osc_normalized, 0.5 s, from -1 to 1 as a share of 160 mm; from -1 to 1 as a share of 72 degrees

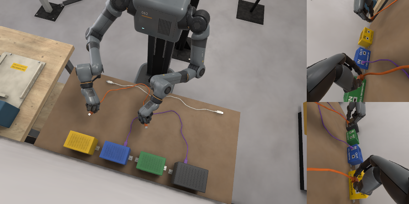R 662 -191 116, 52 -11 -85, 53 82 22, 3, tips 14 32 123, 24 58 125, 6 45 63, -14 43 56. L 631 113 120, 49 23 -84, -72 65 -24, 1, tips 13 -34 123, 25 -59 124, 6 -45 63, -14 -43 56. Base. Camera 883 188 1085, -36 -7 -93, -31 95 5

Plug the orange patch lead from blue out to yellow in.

[0.258, 0.133, -0.018, 0.003, -0.022, 0.167, 1.00, 0.004, 0.040, -0.025, -0.006, -0.039, -0.026, 0.000, 0.000, 0.000, 0.000, 0.000, 0.000, 0.361, -0.601, -0.020, -0.002, -0.025, -0.260, 1.00, 0.000, 0.000, 0.000, 0.000, 0.000, 0.000, 0.000, 0.000, 0.000, 0.000, 0.000, 0.000, 0.000, 0.000, 0.000]
